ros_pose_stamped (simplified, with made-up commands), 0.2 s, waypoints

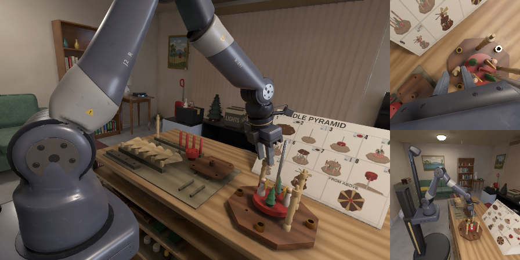R 544 -225 1035, 30 -17 -94, -49 -87 1, 31. Base. Camera -52 -377 1287, 77 57 -30, 61 -79 7
pose: {position: {x: 0.5436, y: -0.2247, z: 1.0346}, orientation: {x: 0.953, y: -0.247, z: 0.170, w: 0.047}}
gripper: {position: 0.0313}
base: {forward: 0.0000, left: 0.0000, turn_left: 0.000}

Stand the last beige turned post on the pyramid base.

pose: {position: {x: 0.5440, y: -0.2210, z: 1.0554}, orientation: {x: 0.953, y: -0.247, z: 0.169, w: 0.047}}
base: {forward: 0.0001, left: 0.0002, turn_left: 0.000}
